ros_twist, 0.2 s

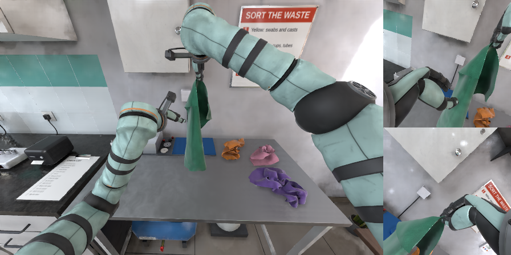R 612 -12 520, 39 -5 -92, 91 -12 39, 0, tips 12 41 102, 19 46 105, 4 42 103. L 524 56 398, 53 -69 -49, -79 -61 -1, 25, tips 13 -21 104, 18 -58 105, 3 -58 105. Base. Head 2 27. Camera 110 3 599, 87 2 -50, 3 -100 0

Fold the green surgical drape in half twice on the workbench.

right_twist: {linear: {x: 0.004, y: -0.010, z: -0.008}, angular: {x: 0.02, y: 0.01, z: -0.43}}
right_gripper: {position: 0.000}
right_thumb: {thumb_x: 0.000, thumb_y: 0.000, thumb_z: 0.000}
right_index: {index_x: 0.000, index_y: 0.000, index_z: 0.000}
right_middle: {middle_x: 0.000, middle_y: 0.000, middle_z: 0.000}
left_twist: {linear: {x: -0.002, y: 0.041, z: 0.005}, angular: {x: 0.00, y: 0.01, z: -0.28}}
left_gripper: {position: 0.025}
left_thumb: {thumb_x: 0.000, thumb_y: 0.000, thumb_z: 0.000}
left_index: {index_x: 0.000, index_y: 0.000, index_z: 0.000}
left_middle: {middle_x: 0.000, middle_y: 0.000, middle_z: 0.000}
cmd_vel: {linear: {x: 0.000, y: 0.000}, angular: {z: 0.00}}
head: {pan: 0.00, tilt: 0.00}
